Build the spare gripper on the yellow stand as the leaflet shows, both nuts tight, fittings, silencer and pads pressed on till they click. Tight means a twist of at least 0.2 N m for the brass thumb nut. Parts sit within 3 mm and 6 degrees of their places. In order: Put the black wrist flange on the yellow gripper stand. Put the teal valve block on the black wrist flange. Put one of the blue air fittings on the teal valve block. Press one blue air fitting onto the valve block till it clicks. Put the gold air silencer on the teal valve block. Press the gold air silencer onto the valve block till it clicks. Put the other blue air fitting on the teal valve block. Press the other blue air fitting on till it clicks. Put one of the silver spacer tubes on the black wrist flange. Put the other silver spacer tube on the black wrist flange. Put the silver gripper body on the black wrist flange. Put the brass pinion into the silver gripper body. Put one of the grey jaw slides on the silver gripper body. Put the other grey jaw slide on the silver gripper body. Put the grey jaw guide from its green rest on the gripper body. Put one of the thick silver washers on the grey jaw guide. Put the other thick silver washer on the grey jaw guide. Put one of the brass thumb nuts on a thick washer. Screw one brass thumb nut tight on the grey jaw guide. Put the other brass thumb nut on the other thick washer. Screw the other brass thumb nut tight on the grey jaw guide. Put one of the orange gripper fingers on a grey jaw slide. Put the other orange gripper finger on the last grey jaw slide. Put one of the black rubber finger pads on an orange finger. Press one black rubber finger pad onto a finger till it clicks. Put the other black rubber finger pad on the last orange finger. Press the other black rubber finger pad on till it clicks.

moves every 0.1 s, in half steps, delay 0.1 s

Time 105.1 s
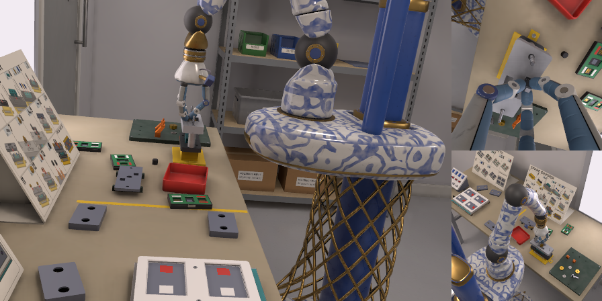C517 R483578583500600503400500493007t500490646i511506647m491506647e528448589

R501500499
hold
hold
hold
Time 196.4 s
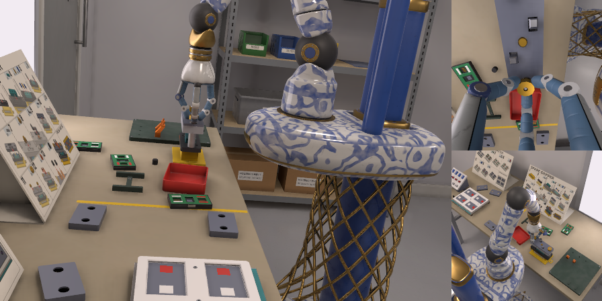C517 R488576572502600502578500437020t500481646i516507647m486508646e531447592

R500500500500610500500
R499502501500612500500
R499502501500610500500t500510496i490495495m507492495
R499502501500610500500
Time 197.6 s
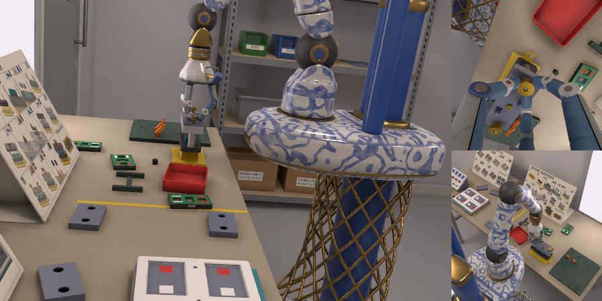C517 R487576573501600498402501519020t500481646i515508646m485508646e533446582

R501502501500610500500
R501500501500610500500
R503500500500608500500
R503502500500610500500
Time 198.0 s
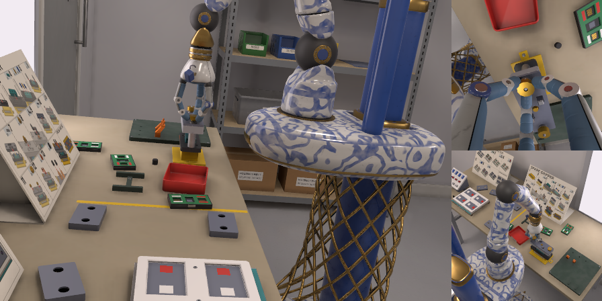C517 R487576573500600498440501580020t500481646i515508646m485508646e534446579

R503502500500608500500
R503500500500610500500
R503500500500610500500
R503502497501606499500
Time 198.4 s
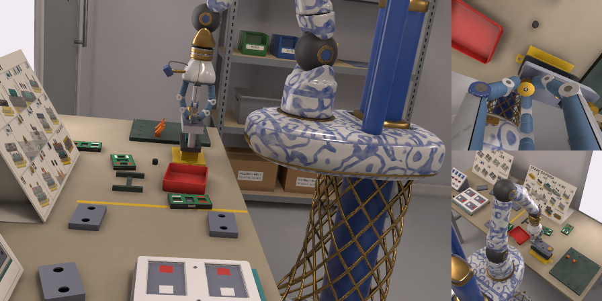C517 R488576574498600499520501598020t500481646i515508647m485508646e535446576

R501502499501590499500
R501500499501570501500
R501500499501538501500
R501500499500512500500
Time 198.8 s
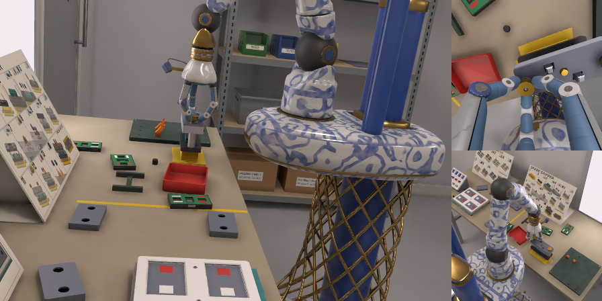C517 R488576573498600501574500567020t500481646i515508646m485508646e536446573

Rm507492496
hold
Rt500508497i492496497m505494498
Rt500503499i497498499m502498499
R500502500501492499500t500499500i501500500m499500500
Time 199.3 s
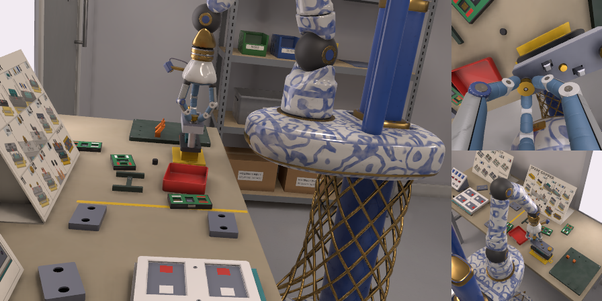C517 R488576573498600501575500567021t500480647i516508647m485509646e536446573

R499502499500468497500t500499500i501501500m499501500
R499500499499442496500t500498500i502501500m498501500
R497498500497416497500t500498500m498501500
R499500499499398499500t500497499i502500499m498501499
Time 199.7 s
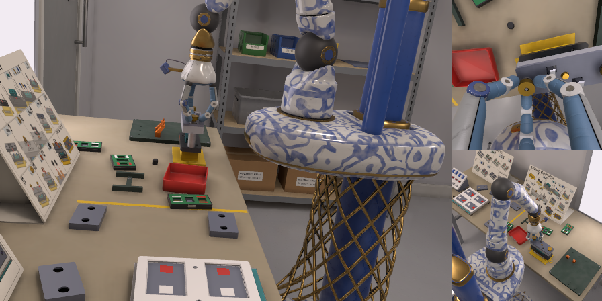C517 R488576573500600500542500591025t500478647i518510647m483509646e534446574

R500500500500392500500t500499500m498501500
R500500500500390500500
R500498500499388499500t500501500
R500498500499388499500i501501500m499501500
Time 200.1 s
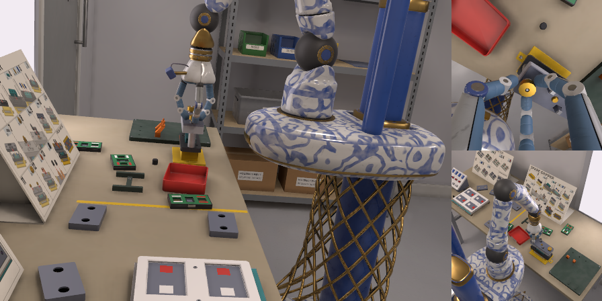C517 R488576573501600500460500592028t500477646i519510646m481510646e534446577

R500500503500390500500t500499500m499501500
R500500500500390500500t500499500i501501500m499501500
R500500500500390500500
R500500500500390500500
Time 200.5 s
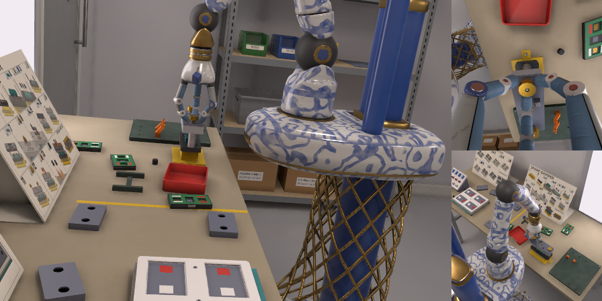C517 R488576573501600500405500530030t500477646i520511646m481511646e533446580

R500500500499390499500m499501500
R500500500499390499500
R500500500500388500500
R500500500500390500500
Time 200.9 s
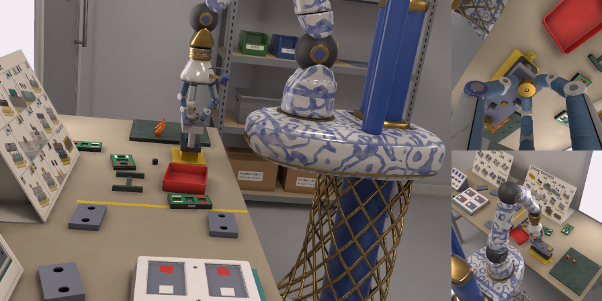C517 R488576573501600500421501439031t500477646i521511646m480512646e533446584

R500500500500390500500e496502522
R500500500500390500500
R501500501500390500500
R500500500500390500500
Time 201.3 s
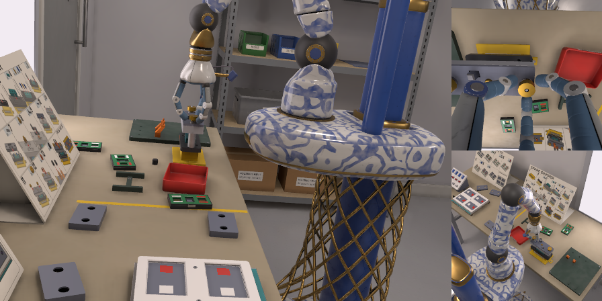C517 R488576573501600500493500400031t500477646i521511646m480512646e532447588

R500500500500390500500
R500500500500390500500
R500500500500390500500
R500498500500390500500
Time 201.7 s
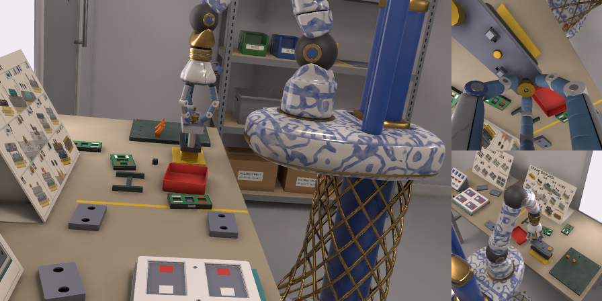C517 R488576573501600500571499429031t500477646i521511646m480512646e531447592

R500498500500390500500
R500500500500392500500t500502500i498499500m501499500
R500500500500410500500t500504500i496498500m503498500
R500500500500430500500
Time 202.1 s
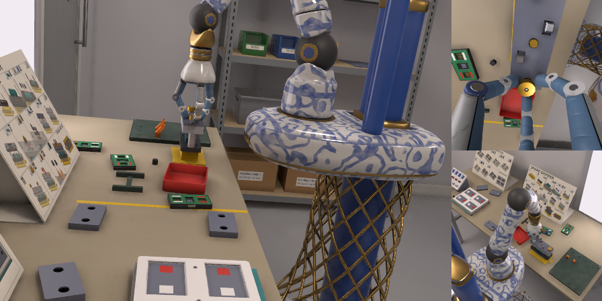C517 R488576573501600500599499490028t500478646i519511646m480511646e531448597

R501500501500462500500t500504500i496498500m503498500
Rt500504500i498499500m504498500
Rt500499500i501500500
R500500500500506500500t500499500m504498500
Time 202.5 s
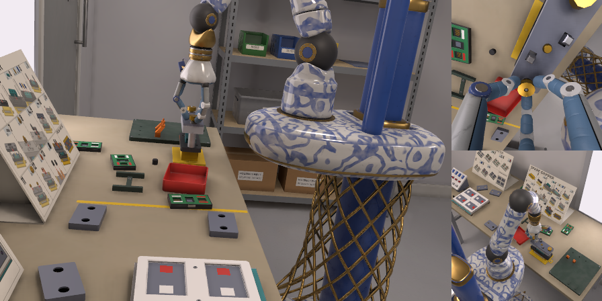C517 R488576573501600500600499507023t500481647i517510647m484510647e530448598

R500500500500528500500t500503499i496498498m502498499
R500500500500556500500t500508497i491495496m506496496
R500500500500582500500t500508497i490495496m507495496
R500500500500600500500t500508497i491495496m508494495
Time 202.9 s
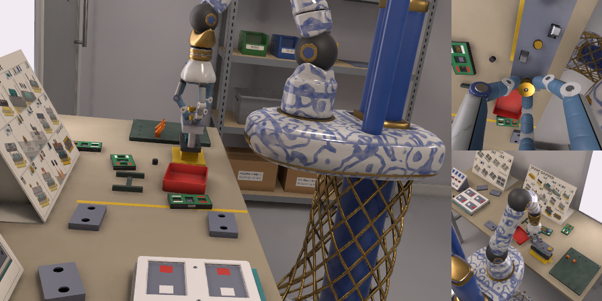C517 R488576573501600500594499467020t500481646i515509646m485510646e531448595

R500500500500608500500t500509497i491494496m509493496
R500500500500612500500t500509496i490494495m509493495
R500498500500612500500
R500500500500610500500
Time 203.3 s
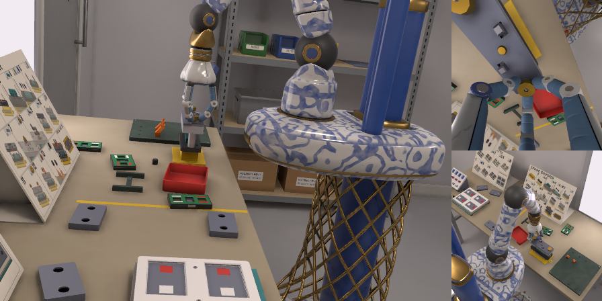C517 R488576573501600500538499408020t500482646i515509646m485510646e532447590

R500500500500610500500m509492495
R500498500500610500500
R501500501500612500500
R501500501500612500500
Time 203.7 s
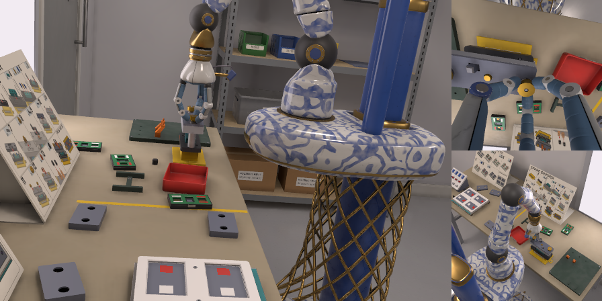C517 R488576573501600500446500416020t500482646i515509646m485510646e532446586

R501498501500610500500
R500498500500610500500
R500500500500610500500
R501500501500612500500
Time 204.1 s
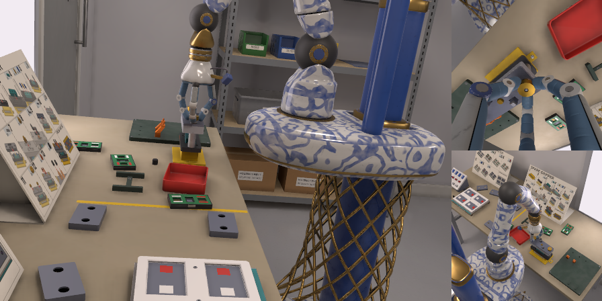C517 R487576573501600500403501474020t500482646i515509646m485510646e533446583

R501498501500610500500
R500500500500610500500
R500500500500610500500
R501498499500612500500
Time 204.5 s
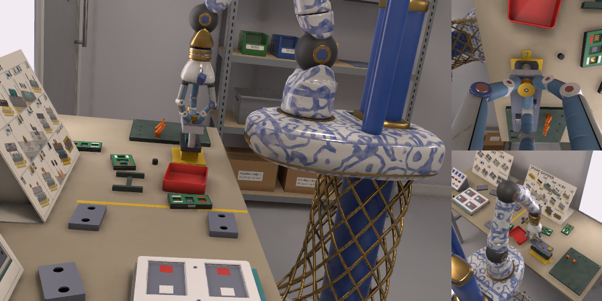C517 R487576573501600500424501565020t500482646i515509646m485510646e533446580

R501500499500612500500
R501500499500610500500m508491495
R501498499500610500500
R501500499500610500500
